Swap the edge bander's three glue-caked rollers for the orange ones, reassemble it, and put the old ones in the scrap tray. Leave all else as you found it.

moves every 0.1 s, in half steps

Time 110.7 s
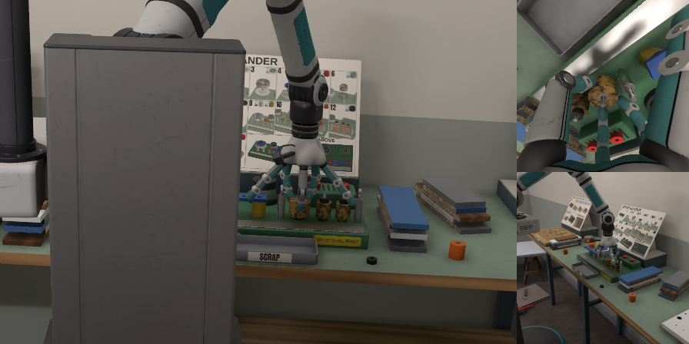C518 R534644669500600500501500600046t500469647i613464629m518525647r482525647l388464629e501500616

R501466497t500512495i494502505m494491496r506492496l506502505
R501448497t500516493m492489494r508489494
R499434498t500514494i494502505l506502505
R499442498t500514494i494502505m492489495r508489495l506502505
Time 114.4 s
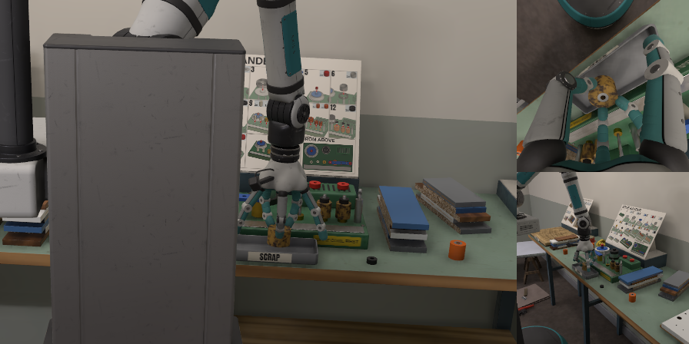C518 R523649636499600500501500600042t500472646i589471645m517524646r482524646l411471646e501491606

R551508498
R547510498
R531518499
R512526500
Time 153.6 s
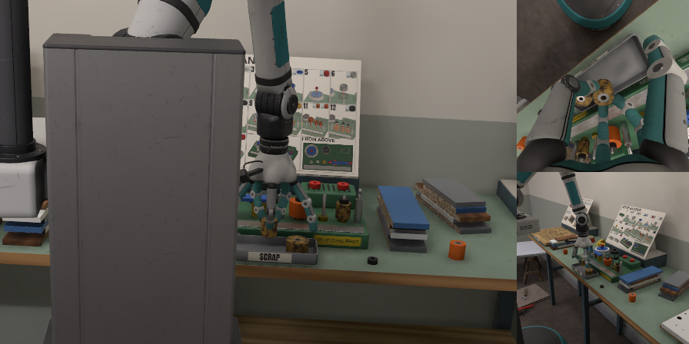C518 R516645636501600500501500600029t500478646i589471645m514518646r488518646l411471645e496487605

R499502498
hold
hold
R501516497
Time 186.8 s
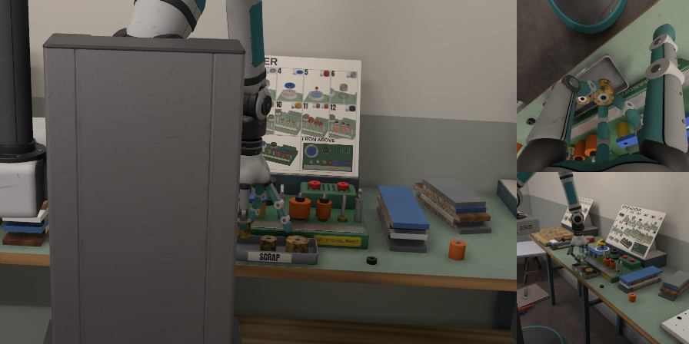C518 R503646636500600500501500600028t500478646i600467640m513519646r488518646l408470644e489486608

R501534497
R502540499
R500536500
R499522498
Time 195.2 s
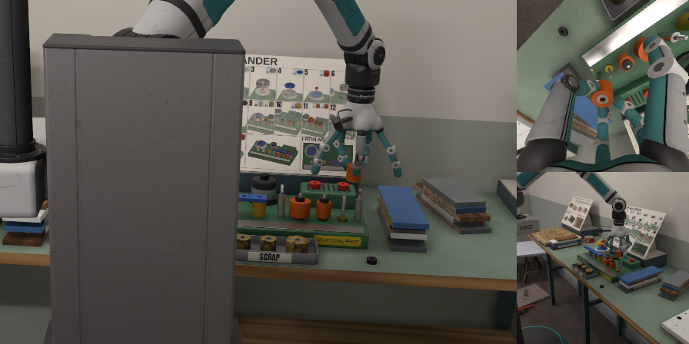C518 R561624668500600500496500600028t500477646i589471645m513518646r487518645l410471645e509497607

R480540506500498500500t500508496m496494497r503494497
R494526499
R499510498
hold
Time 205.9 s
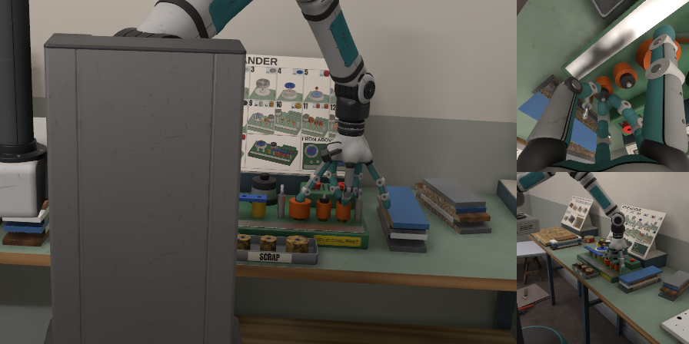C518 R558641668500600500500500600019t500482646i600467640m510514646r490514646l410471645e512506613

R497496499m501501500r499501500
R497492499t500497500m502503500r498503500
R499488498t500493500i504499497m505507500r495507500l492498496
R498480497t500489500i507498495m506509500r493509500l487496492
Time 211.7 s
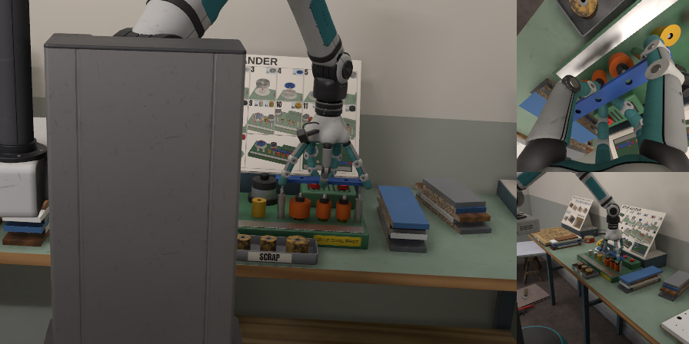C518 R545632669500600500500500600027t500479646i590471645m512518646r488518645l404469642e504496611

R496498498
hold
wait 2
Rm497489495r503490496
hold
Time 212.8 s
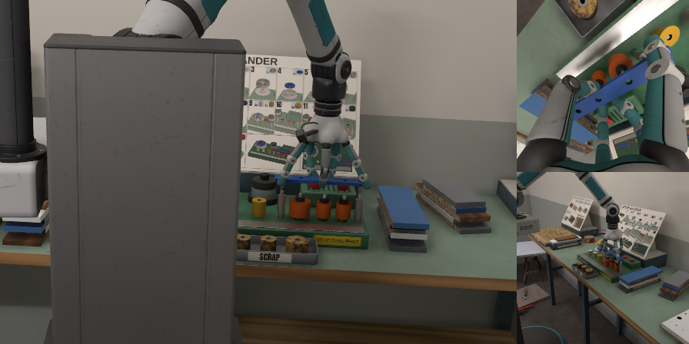C518 R545632669500600500500500600027t500479646i590471645m513517646r488518646l404469642e503496611

R501504497
R501510497498500501500r502489495
R502514499
R502514499
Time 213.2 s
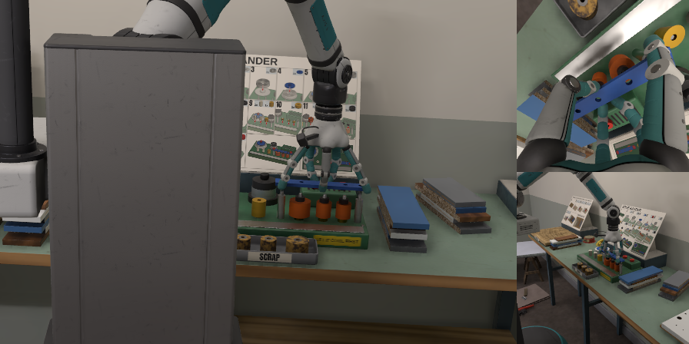C518 R545634669499600499500501600027t500478646i590471645m513517646r487517646l404469642e504498612

R499524498499500498500
R498532497
R498524497
R499510498
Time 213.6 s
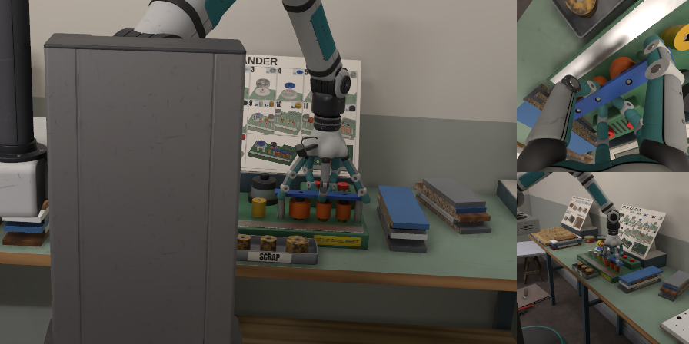C518 R545640669500600499500501600027t500478646i590471645m512517646r487517646l404469642e506501614

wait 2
Rt500511494m498492496r502492496
Rt500504498m499497499r501497499
Rt500499500m500501500r500501500
hold
Rm501501500r499501500
R501496497t500499500
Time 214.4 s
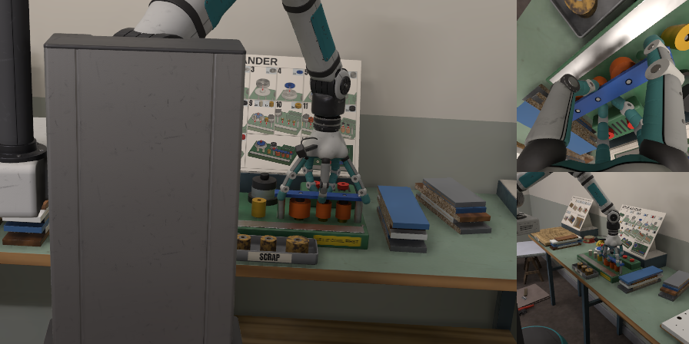C518 R545640669500600499500501600030t500476646i590471645m513519646r487518646l404469642e506502614

R499492498t500497500m503502500r498502500
R498488497t500493500i508497496m505506500r495506500l495498496
R498480497t500490500i513496492m507509500r493509500l491497494
R500472500t500490500i513496492m507509501r493509501l487496490
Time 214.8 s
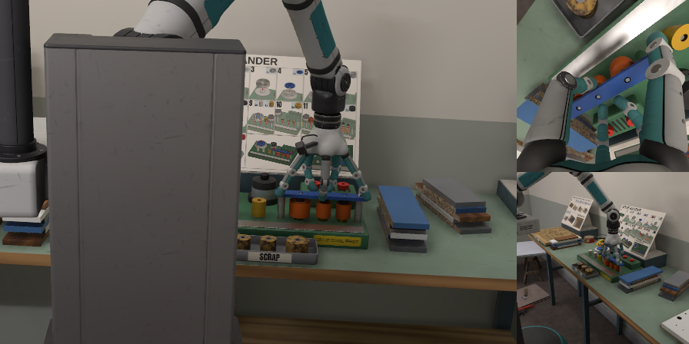C518 R545638669500600499500501600042t500470646i596469642m517523646r483523646l400468640e505500613

R507462510i511496492
R515456523i511496491l492497493
R529464548i509497492m501502500r499502500l495498495
R542480571501500502500i507498494
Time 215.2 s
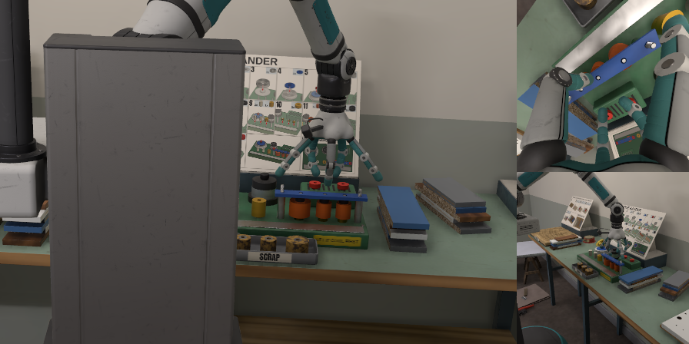C518 R548630673500600499500501600056t500464646i607465634m522529647r479529647l390464632e505500613

R549498583l498499498
R550510584502500499500
R536520562
R519524533
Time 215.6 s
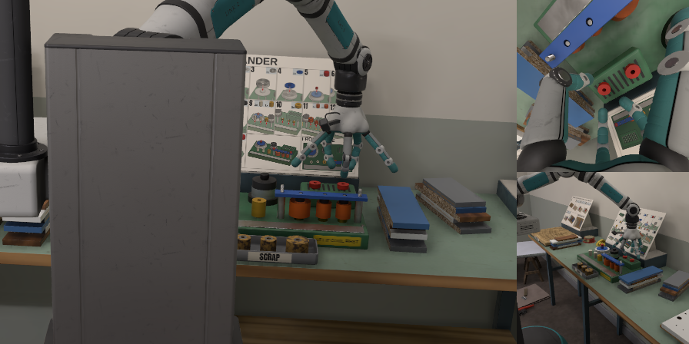C518 R559632693499600499500501600057t500463646i613464629m522530647r478530646l387463629e510516621

R508518512
R501508502
hold
hold
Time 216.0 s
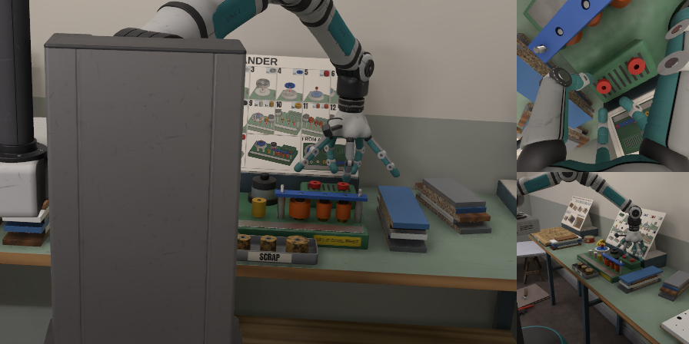C518 R560635694500600499500501600057t500463646i613464629m522530647r478530646l387463629e510519623

hold
R496512498t500503500m498497500r502497500
R496526498t500506500m496494500r504494500
R496530498t500509500m494492500r506492500
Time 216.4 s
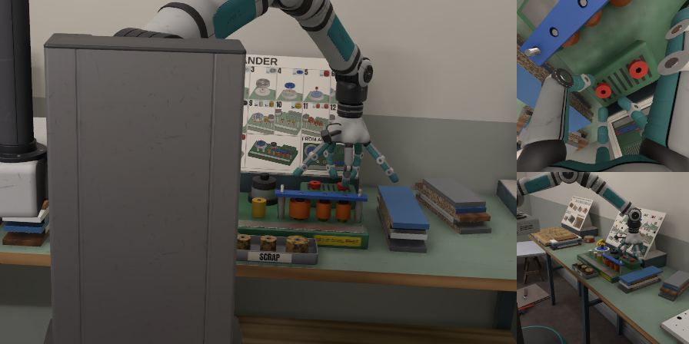C518 R560638694500600499500501600052t500466646i613464629m520528647r480528647l387463629e511521623

R497526499502500499500t500511500m493491500r507491500
R499514498t500511500m493490500r507490500
Rt500505500m498497500r502497500
Rt500505498i498500502m497495498r503495498l502501502
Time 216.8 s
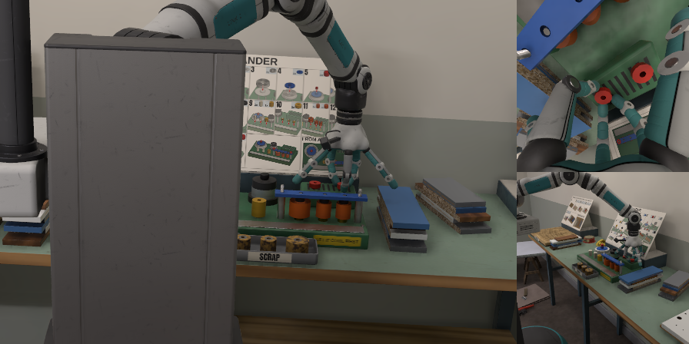C518 R560642694500600500500500600029t500478646i613464629m513518647r487518647l387463629e511523624

Rt500501500i500499500m499498500r501498500l500501500
R497496499t500504500i500500499m497496500r503496500
R497494499t500498501l499500499
R498488497t500504497i499501501m497497497r502497497l501500501
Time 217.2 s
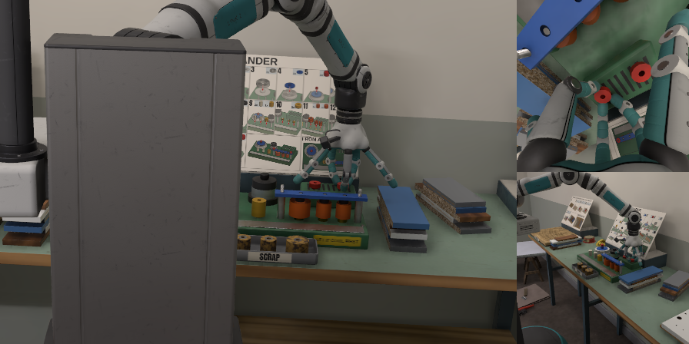C518 R560641695500600500500500600025t500478647i610464632m512516647r488516647l388464629e511523624

R498482494t500510493i498501502m494493494r505493494l504501504
R502470482t500516491i496501503m493491493r507491493l506502505
R508456464t500514493i494502505l506502505
R514450438i494502504r506491495l506502505
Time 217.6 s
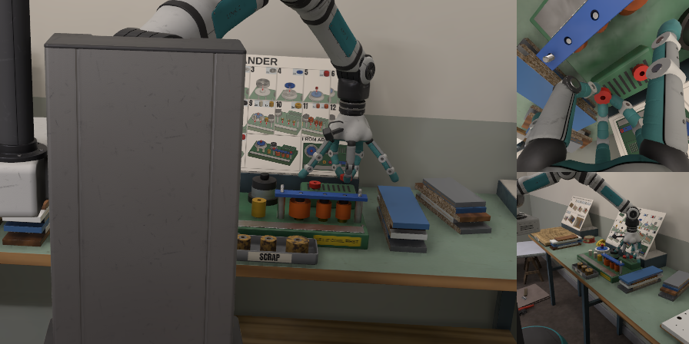C518 R561634689500600500500500600022t500481645i603467638m511516645r489515645l393466634e511517621

R520452413i497501503m494490494l506502505
R519462409l506502504
R518476419l506502504
R513496444i499500501l507502504
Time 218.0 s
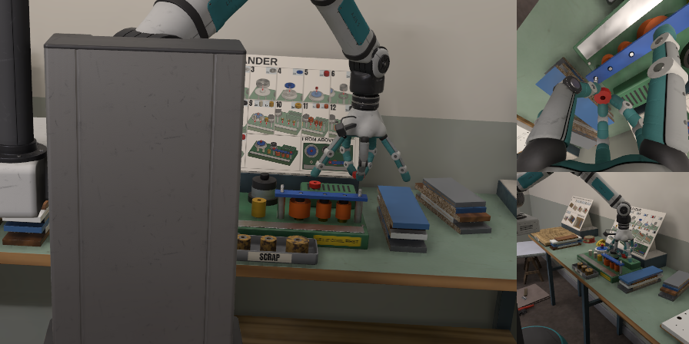C518 R566628671500600501501499600022t500481645i600467639m511516645r489515645l400468639e512503611

R505510468i496501502l507502504
R500512486
R499506496i498501501l507502504
R499502498i496501502m495490494
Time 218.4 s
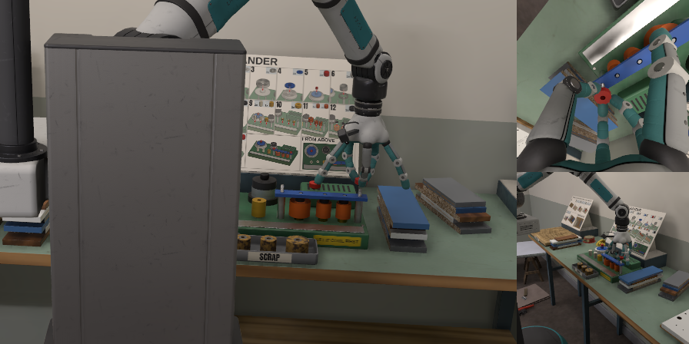C518 R567630669500600500500500600022t500481645i597469642m511516645r489515645l408470644e513503610

Ri496502502
hold
Ri496501502r505491495
Ri496501502l501500500
R498502497
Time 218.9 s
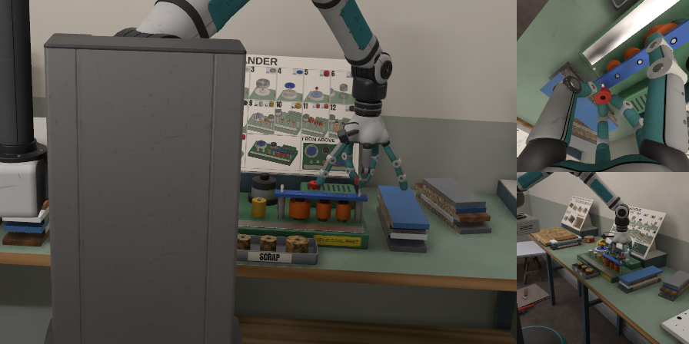C518 R567630669500600500500500600022t500481645i591470644m511515645r489515645l410471645e513503610

R498508497
R498514497
R499514498
R499508498
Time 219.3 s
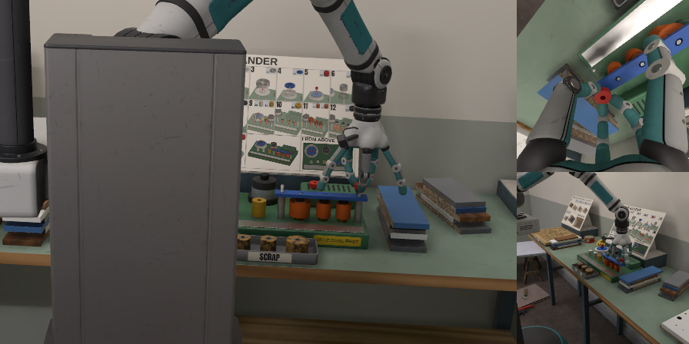C518 R567633668500600500500500600022t500481645i589471645m511515645r489515645l411471645e514505611

hold
hold
R499498498500460500500
R499498498500420500500
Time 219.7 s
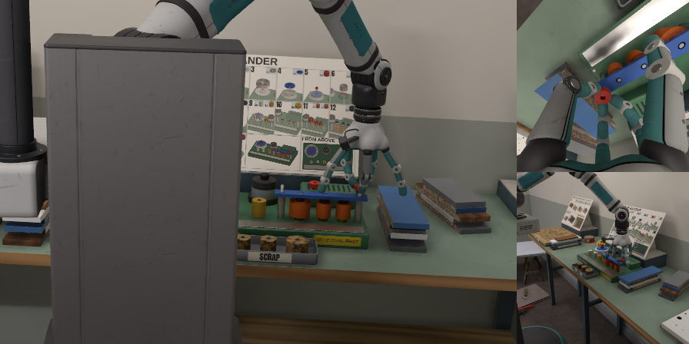C518 R567634668500600500488500599022t500481645i589471645m511515645r489515645l411471645e514505611

R498498497500406500500
R498500497500404500500
R499500498500406500500
R499500498500406500500t500513492r504491495
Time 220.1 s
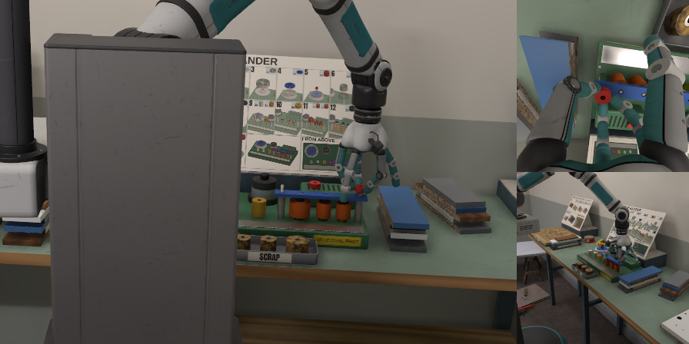C518 R567634668500600500425500566022t500481645i589471645m511515645r489515645l411471645e514506611

R498498497500406500500
R498498497500406500500
R499498498502404499500
R499500498502404499500
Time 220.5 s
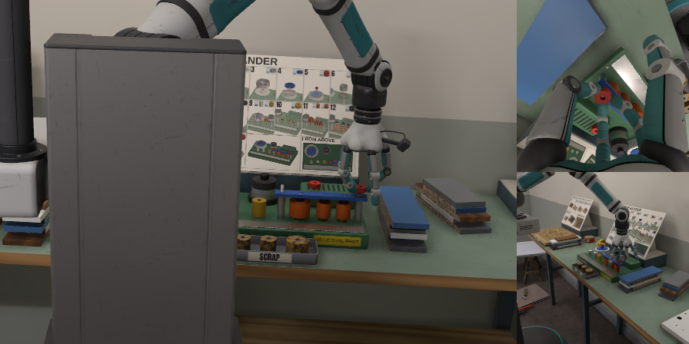C518 R567635668500600500400500499022t500481645i589471645m511515645r489515645l411471645e514506611

R498500497500406500500
R498500497500412500500
R499502498500446500500
R499502498500486500500
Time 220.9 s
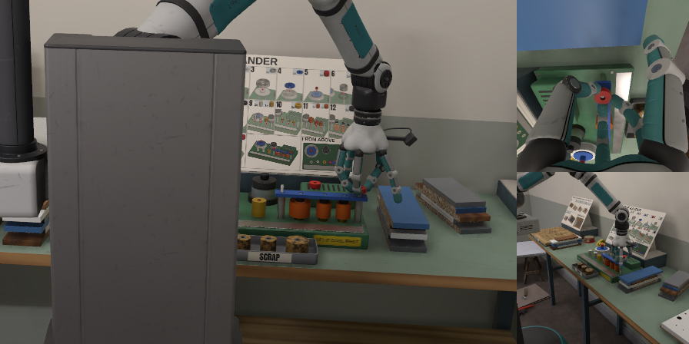C518 R567635668500600500418500443022t500481645i589471645m511515645r488515645l411471645e514506611

R499500498500514500500
R499500498502536499500
R499500498502566499500
R499500498500590500500
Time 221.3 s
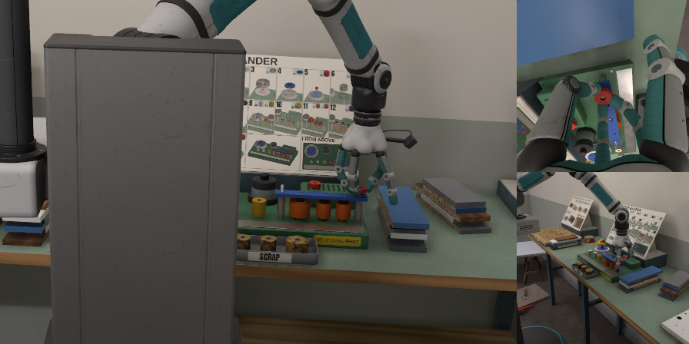C518 R567635668500600500406500467022t500481644i589471645m511515645r489515645l411471645e514506611

R499500498500600500500
R498500497500602500500
R498500497500604500500
R499500498500604500500
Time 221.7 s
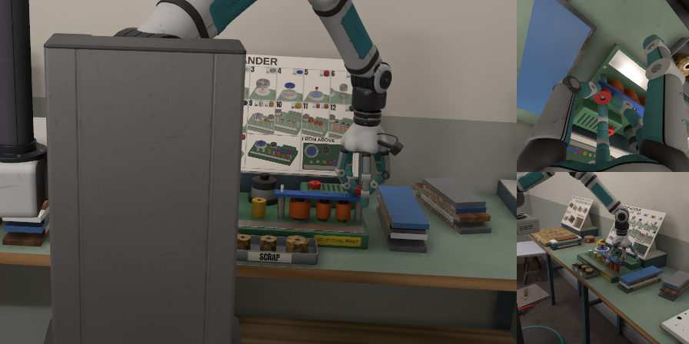C518 R567635668500600500409500542022t500481644i589471645m512515645r489515645l411471645e514506611

R499500498500602500500
R498500497500602500500
R499500496500604500500
R499498496500604500500
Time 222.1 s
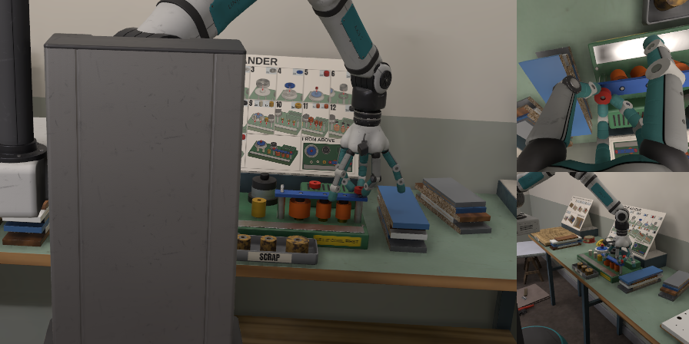C518 R567635668500600500465500594022t500481644i589471645m512515645r489515645l411471645e514506611

R498498497500602500500
R498500497500602500500
R498500497500602500500
R498498497500600500500r503490496
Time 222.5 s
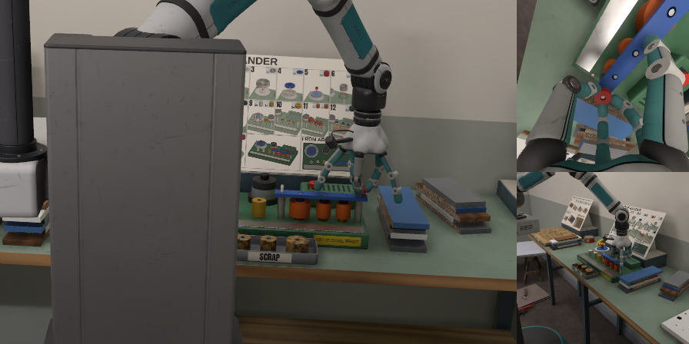C518 R567635668500600500541500591022t500481644i589471645m512515645r489515645l411471645e514506611

R498498497500600500500
R498500497500602500500
R498498497500602500500
R498498497500600500500
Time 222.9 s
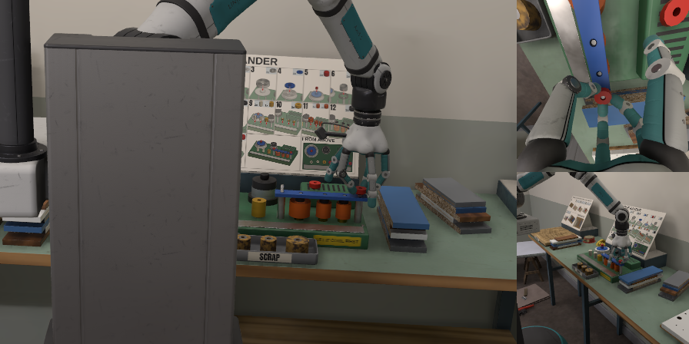C518 R567635668500600500593500536022t500481644i589471645m512515645r489515646l411471645e514506611

R498500497500600500500
R498498497502602499500
R499498498502602499500
R499498498501600502500
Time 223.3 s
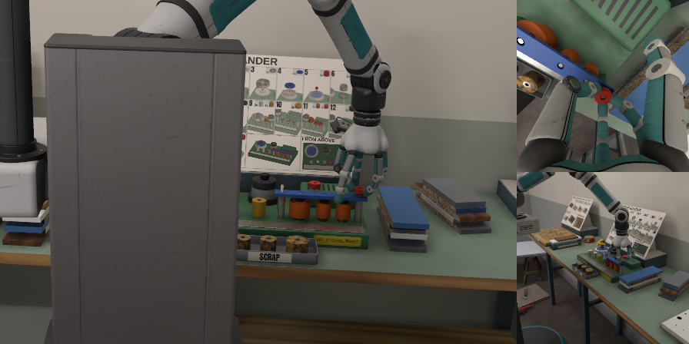C518 R567636668500600500592500460022t500481644i589471645m512515645r489515646l411471645e514506611

R498498497501600502500
R499498498500600500500
R499498498500600500500
R499498498500602500500
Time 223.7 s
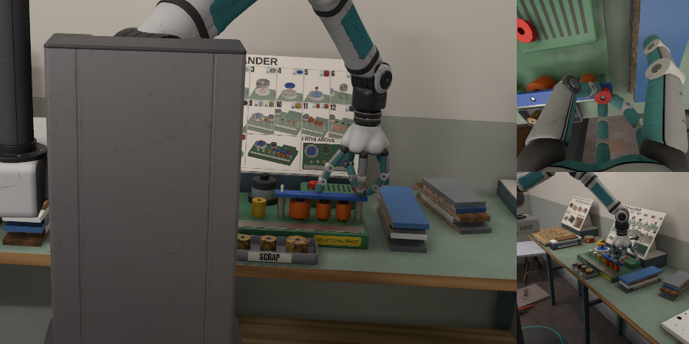C518 R567636668500600500547500412022t500481644i589471645m512515645r489515646l411471645e515506611

R499498498500602500500
R499498498500600500500
R499498498502600499500
R499498498501574497500
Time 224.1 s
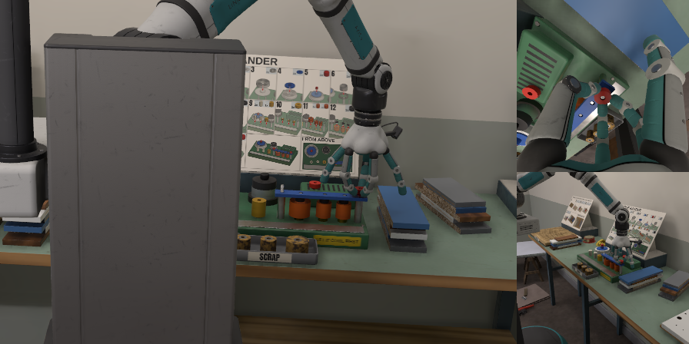C518 R567636668500600500462500407022t500481644i589471645m511515645r488515646l411471645e515506611

R499498498500532500500
hold
R499498498500500500500
hold
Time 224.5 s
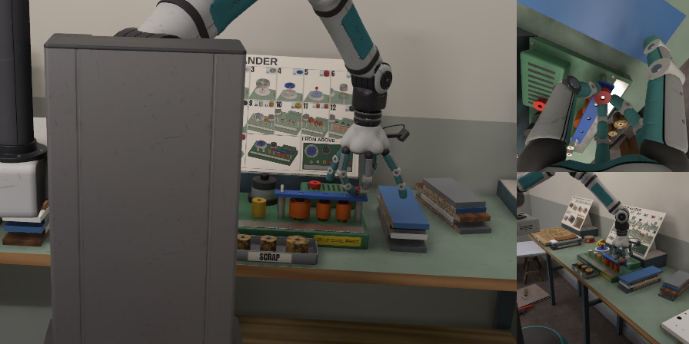C518 R567636668500600500449500414022t500481644i589471645m511515645r488515646l411471645e515506611

Rt500512494r504491495
Rt500506498m497495498r502496498
R499496498t500499500m500499500r500500501
Rm500501500r499500500
R498498497500498500500t500499499m500500499r499500499
R498498497500470500500m501501499r499500499
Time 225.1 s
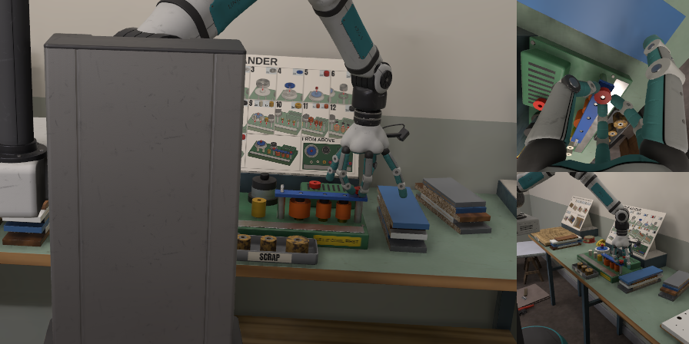C518 R567635668500600500450500413025t500479645i589471645m512517646r488516646l411471645e514506611

R499496498502428499500t500499500r499501500
R499496498502404499500t500499500m502501500r499502500
R498498497500398500500m501501500
R498498497500398500500
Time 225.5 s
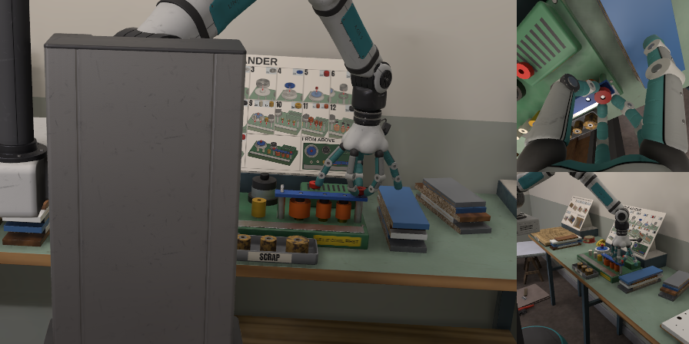C518 R567635668500600500513500401028t500478645i589471645m513518645r486517646l411471645e514506611

R499498498500396500500t500499501i511497494m501502501r499503501l489497494
R499498498500396500500t500498501i513496492l487496493
R498498497500398500500t500497501i515495491m501502501l487496492
R498498497502398499500i512496491l487496491
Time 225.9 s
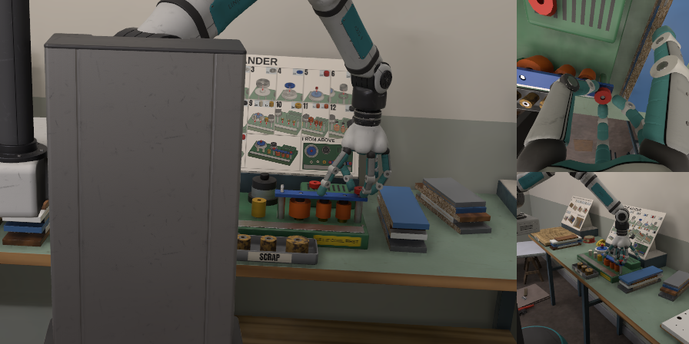C518 R567635668500600500580500440032t500476646i601467639m514519646r486520647l400467639e514506611

R499498498502396499500t500498501i510496492r499501500l489496491
R499498498500396500500i505498495m501501501l491497493
R499498498500398500500i503499498l495498495
R499498498500398500500
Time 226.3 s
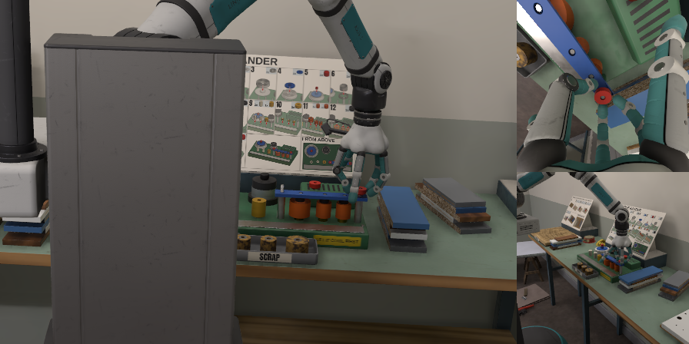C518 R567635668500600500599500515035t500474647i607465634m515521647r485521647l388463630e514506611

R498496497500396500500i504499497
R498496497500396500500i505499496
R499498498500396500500l498500498
R499498498500398500500i502499498
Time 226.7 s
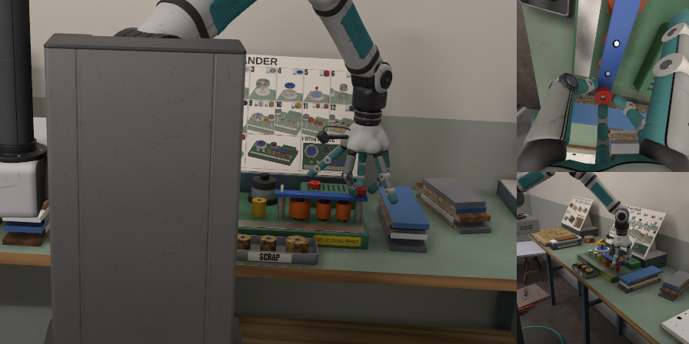C518 R567635668500600500558500581036t500474647i612464630m515521647r485521647l392465633e515506611

R499498498500398500500l495499496
R499496498502396499500
R498498497502396499500l495498495
R498498497499398498500
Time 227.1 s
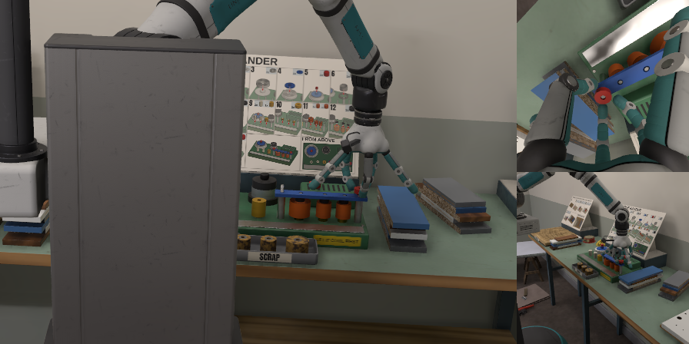C518 R567635668500600501483499598036t500474647i613463629m515521647r485521647l389464631e515506611

R497498499499398498500l497499497
R497498499500396500500
R498498497500396500500
R498496497500398500500
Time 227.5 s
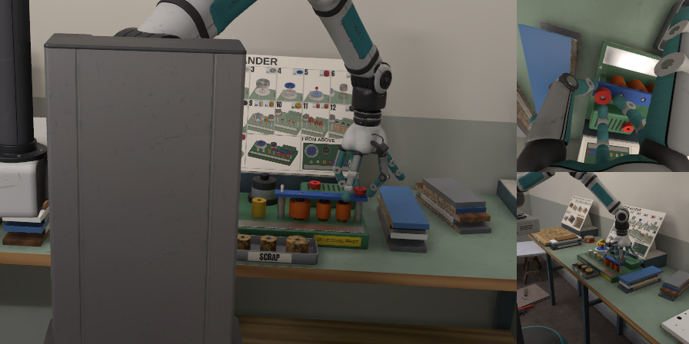C518 R567636668500600500417500556036t500474647i613463629m515521647r485521647l389464631e514506611

R499496498500398500500
R499498498502396499500
R499498498502396499500
R499496498500398500500
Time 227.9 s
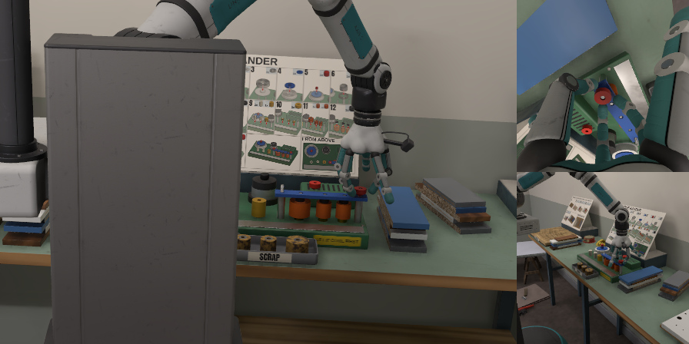C518 R567635668500600500402500480036t500474647i613463629m515521647r485521647l388464630e514506611

R498498497500410500500
R498498497500450500500
R499496498500486500500
hold
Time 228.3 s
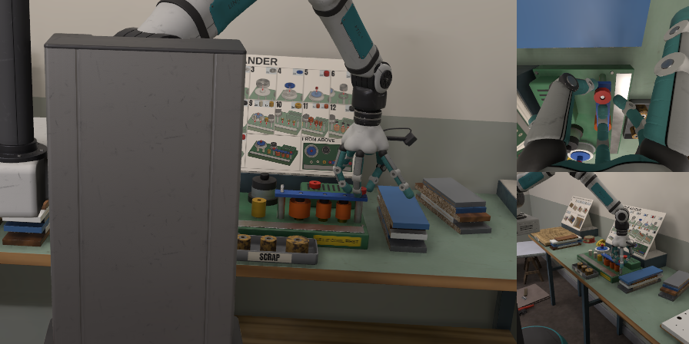C518 R567635668500600500419500442036t500474647i613463629m515521647r485521647l388464630e514506611

hold
R498498497t500503500m498498500r501498500l499499499
Rt500505500m497495500r503496500
Rt500505500m497495500
R499498498500508500500t500505500m496495500r503496500l499500499
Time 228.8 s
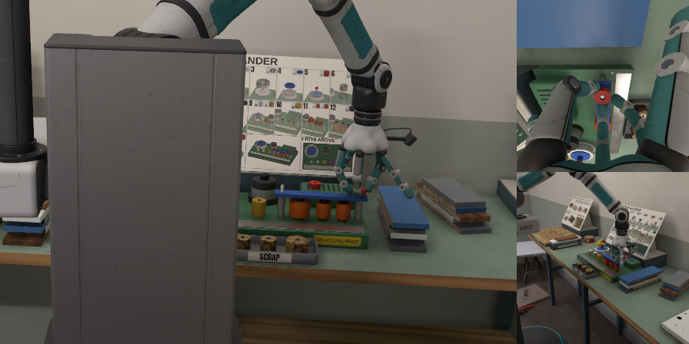C518 R567635668500600500418500443027t500479647i613463629m513517647r487518647l388463630e514506611

R499498498500546500500t500503500m498498500r502498500
R498498497500584500500t500504498i499501501m497496498r502497499
R498498497502600499500t500508495i496501503m495493495r504494496l502501502
R499498498500602500500t500513492i494502506m492490492r506489493l505502504
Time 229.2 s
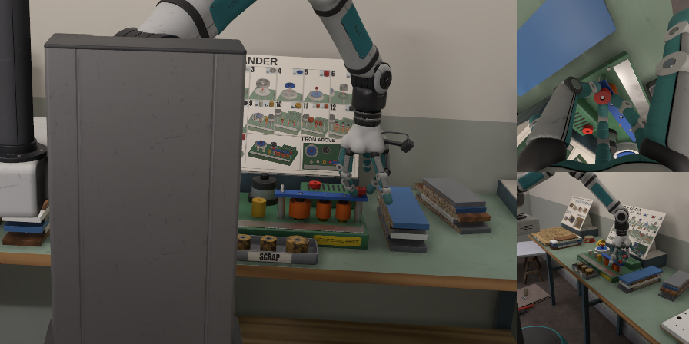C518 R567635668500600500400500492024t500480646i611464631m512515647r488517647l389464631e514506611

R499498498500604500500t500515491i494502505m491489492r507488492l507502506
R499496498500604500500i494502505r507488493l507502506
R499496498500604500500i494502505l505501503
R499496498500604500500i494502505m492489493l503501502
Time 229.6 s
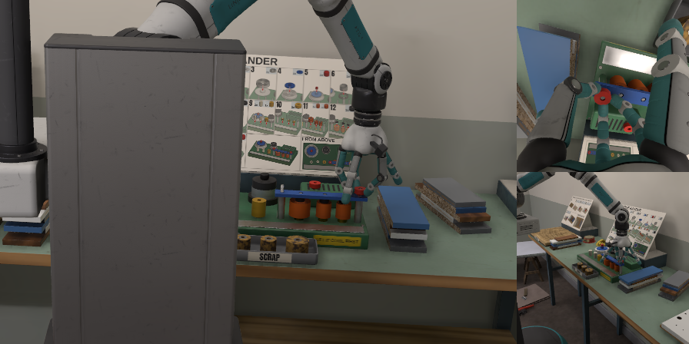C518 R567636668500600500432500573022t500481645i604466637m511515646r489516646l399467639e515506611

R499496498500602500500i494502504l503501502
R499496498500602500500l505502503
R499496498500604500500
R499496498500604500500i496501502
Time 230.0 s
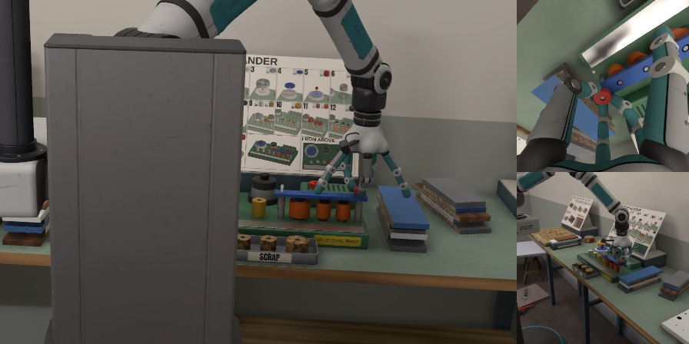C518 R567636668500600500494500600022t500481645i598468641m511515646r489516646l403469641e514506611

R499496498500604500500i495502503r506488493l504501502
R498496497500604500500i494502503l504501502
R498496497500602500500
R498496497500602500500i496501502l504501502
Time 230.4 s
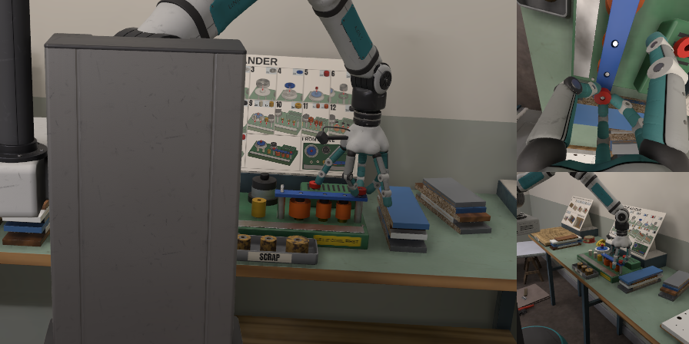C518 R567636668500600500567500574022t500481645i592470644m511515646r489516646l407470643e514506611

R498496497500604500500i497501502
R498496497500604500500
R498496497500604500500l502501501
R498496497500604500500
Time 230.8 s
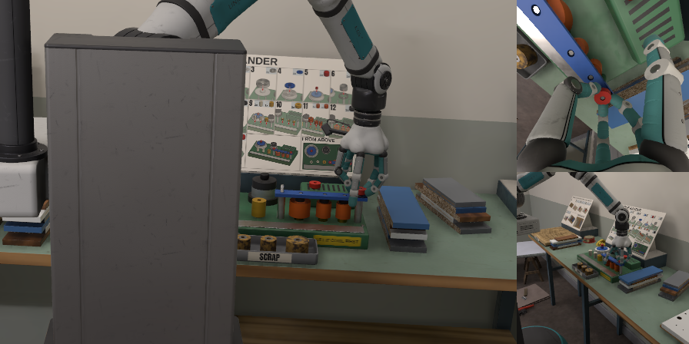C518 R567636668500600500600500493022t500481645i590471645m511515646r489516646l410471645e514506611

R498496497500602500500
R498496497500602500500
R498496497500604500500
R498496497502604499500
